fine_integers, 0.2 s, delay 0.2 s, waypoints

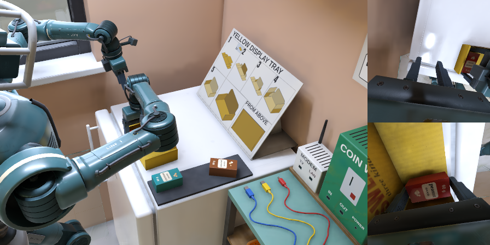R 458 69 25, 0 0 -100, -99 15 0, 93. L 484 238 136, 17 -4 -98, -17 -98 1, 35. Base. Camera -17 -833 893, 46 63 -63, 81 -58 1
45753,6910,2484,20423,-23871,99,9284,48437,23783,13647,30973,-2692,2740,3519,0,0,0

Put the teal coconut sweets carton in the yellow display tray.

45667,6986,9875,20307,-23949,-40,9284,48446,23761,13611,30972,-2693,2743,3519,-37,-14,-1
